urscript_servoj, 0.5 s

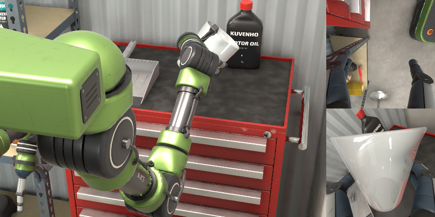R joints 8 33 96 41 -52 102, 825 -272 1121, 86 -15 -49, -41 -78 -48, 103, tips 0 -59 146, 12 61 147, -12 60 147. L joints 0 39 37 0 -116 0, 600 221 694, 0 0 -100, -100 0 0, 126, tips 0 75 145, 12 -74 147, -12 -74 147. Torso joints 566. Camera -558 -512 1762, 83 22 -51, 25 -97 -1
servoj([0.1409, 0.5764, 1.6751, 0.7159, -0.9016, 1.7847]) # right
rq_move(47) # right
set_thumb([0.000, -0.059, 0.146]) # right
set_index([0.012, 0.061, 0.147]) # right
set_middle([-0.012, 0.060, 0.147]) # right
servoj([0.0006, 0.6802, 0.6431, -0.0001, -2.0203, -0.0005]) # left
rq_move(0) # left
set_thumb([0.000, 0.075, 0.145]) # left
set_index([0.012, -0.074, 0.147]) # left
set_middle([-0.012, -0.074, 0.147]) # left
set_torso([0.566])

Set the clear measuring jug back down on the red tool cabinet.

servoj([0.2054, 0.4966, 1.6755, 0.6465, -0.8085, 1.4027]) # right
rq_move(78) # right
set_thumb([0.000, -0.026, 0.145]) # right
set_index([0.012, 0.033, 0.148]) # right
set_middle([-0.012, 0.032, 0.148]) # right
